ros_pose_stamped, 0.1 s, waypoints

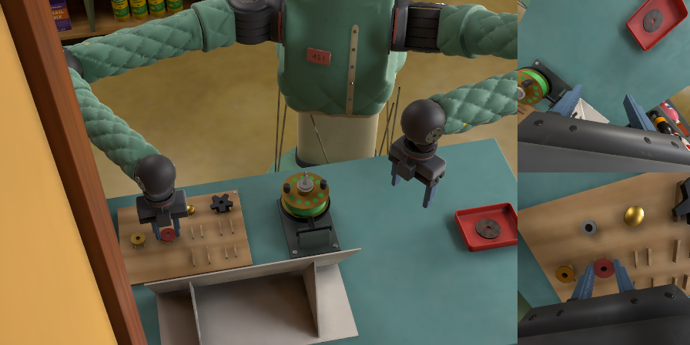R 740 -339 28, 0 0 -100, -32 95 0, 34. L 689 211 203, 0 0 -100, 61 79 0, 75. Camera 1808 104 1514, -65 -13 -75, -16 99 -4
right_pose: {position: {x: 0.7399, y: -0.3387, z: 0.0279}, orientation: {x: 0.164, y: -0.986, z: 0.000, w: 0.000}}
right_gripper: {position: 0.0345}
left_pose: {position: {x: 0.6887, y: 0.2107, z: 0.2033}, orientation: {x: 0.325, y: 0.946, z: 0.000, w: 0.000}}
left_gripper: {position: 0.0754}

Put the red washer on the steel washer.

right_pose: {position: {x: 0.7399, y: -0.3387, z: 0.0379}, orientation: {x: 0.164, y: -0.986, z: -0.001, w: 0.001}}
right_gripper: {position: 0.0297}
left_pose: {position: {x: 0.6885, y: 0.2111, z: 0.2037}, orientation: {x: 0.325, y: 0.946, z: -0.001, w: 0.001}}
